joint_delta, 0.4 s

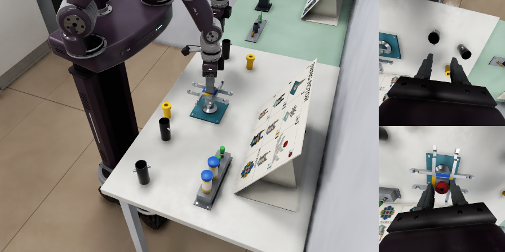R joints -37 33 38 82 1 26 9, 381 52 130, 0 0 -100, -45 89 0, 40. L joints 28 11 35 127 1 7 -19, 271 299 183, 0 0 -100, -17 99 0, 44. Torso joints 826. Base. Camera 858 -773 920, -39 56 -73, 84 55 -3

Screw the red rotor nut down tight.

R499500500501495498009500 B500500500
